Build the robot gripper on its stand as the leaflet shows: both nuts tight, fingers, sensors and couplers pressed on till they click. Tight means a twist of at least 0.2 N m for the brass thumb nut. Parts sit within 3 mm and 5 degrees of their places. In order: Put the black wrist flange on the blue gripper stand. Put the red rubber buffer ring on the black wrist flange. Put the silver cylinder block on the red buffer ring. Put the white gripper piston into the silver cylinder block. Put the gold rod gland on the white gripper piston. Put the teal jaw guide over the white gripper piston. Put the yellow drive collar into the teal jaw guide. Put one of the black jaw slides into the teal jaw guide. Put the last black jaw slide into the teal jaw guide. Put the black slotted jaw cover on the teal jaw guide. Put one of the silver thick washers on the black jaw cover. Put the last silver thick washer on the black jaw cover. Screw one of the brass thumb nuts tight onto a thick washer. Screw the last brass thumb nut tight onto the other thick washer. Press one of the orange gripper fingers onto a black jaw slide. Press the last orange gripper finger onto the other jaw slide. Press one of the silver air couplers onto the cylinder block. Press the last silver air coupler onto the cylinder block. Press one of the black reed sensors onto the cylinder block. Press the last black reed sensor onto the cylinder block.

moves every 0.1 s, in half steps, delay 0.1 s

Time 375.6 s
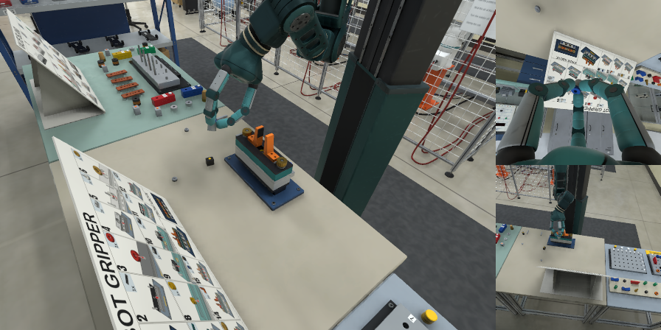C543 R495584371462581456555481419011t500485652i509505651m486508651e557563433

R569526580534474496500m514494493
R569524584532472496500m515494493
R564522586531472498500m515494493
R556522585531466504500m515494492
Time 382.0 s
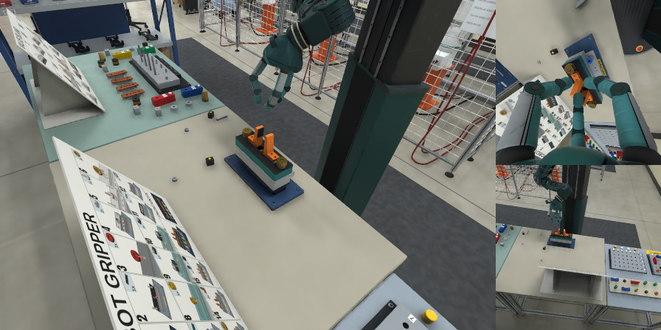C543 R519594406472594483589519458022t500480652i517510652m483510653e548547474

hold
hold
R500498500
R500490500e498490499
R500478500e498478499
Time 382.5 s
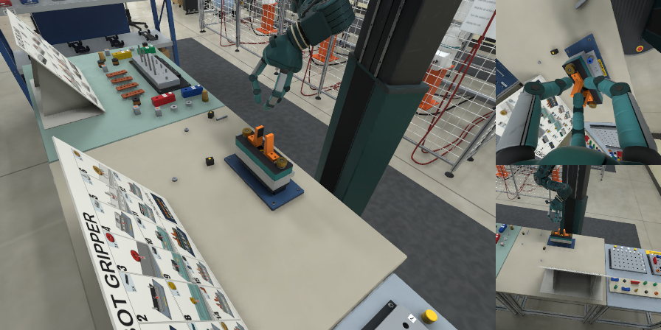C543 R519593405471594483589519458022t500480652i517510652m483510653e548546474

R500472500e498470499
R500478500e500476500
R500490500e500488500
hold
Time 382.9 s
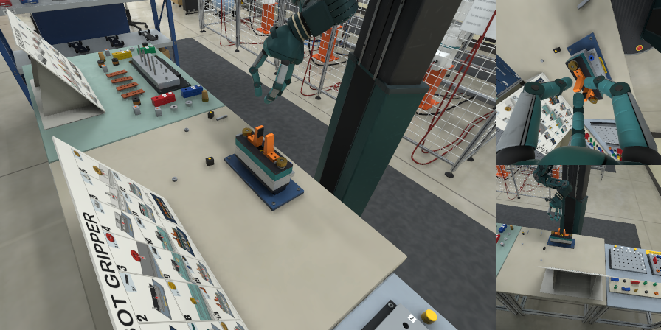C543 R519588405471594483589519458022t500480652i517510652m483510653e548541474

hold
R495500485500496500500
R490500466501492498500
R483500441502486494500
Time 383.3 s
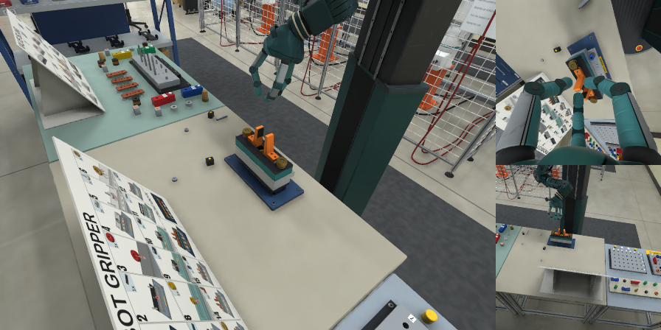C543 R518588403472594482590519460022t500480652i517510652m483510653e552543471

R474500420501484492500
R460500408499490491500
R449500408498498488500
R434500428496512483500
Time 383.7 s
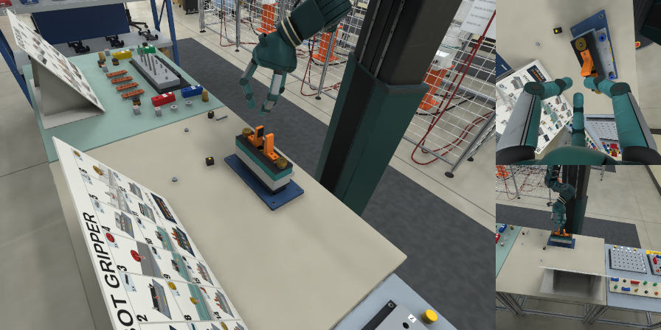C543 R512589386480596481594513468022t500480652i517510652m483510653e560554448

R425504457494524483500
R427522494492534482500
R435546521493542480500
R444566542494546478500
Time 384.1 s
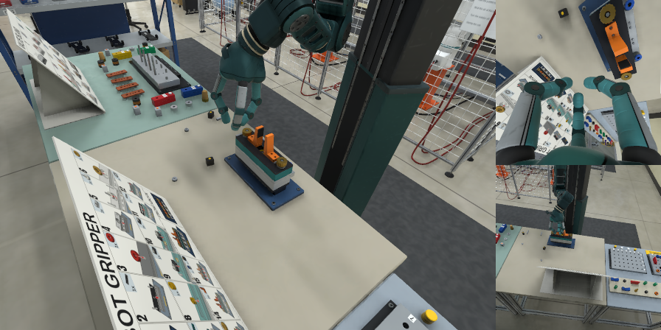C543 R496592379490597479586498450022t500480652i517510652m483510653e556558429

R453580552496548477500
R460586557498548478500
R464588557498546478500
R465588555500544478500
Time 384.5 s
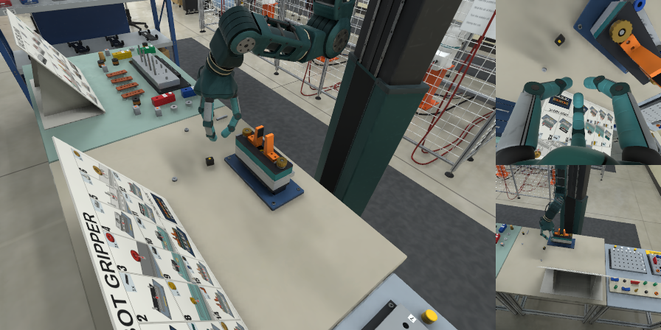C543 R486610390501598478561482423022t500480652i517510652m483510653e552558423

R468584552502540479500
R478566539502528486500
R488548523503516493500
R495528511503508497500
